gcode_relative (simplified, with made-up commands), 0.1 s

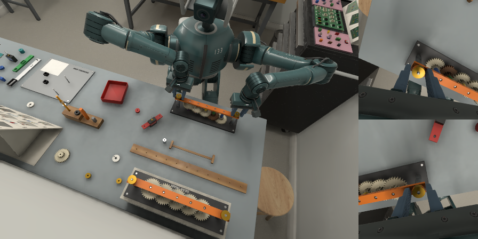R 264 -102 104, 0 0 -100, -29 -96 0, 32. L 347 169 104, 0 0 -100, -4 -100 0, 32. Base. Camera 791 -119 785, -50 3 -86, -3 100 5

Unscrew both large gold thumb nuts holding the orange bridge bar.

T1 G91 G1 X0.0 Y0.0 Z0.0 A0.1 B0.0 C-12.1 S32.2
T2 G91 G1 X0.0 Y0.0 Z0.0 A0.0 B0.1 C-12.5 S32.2
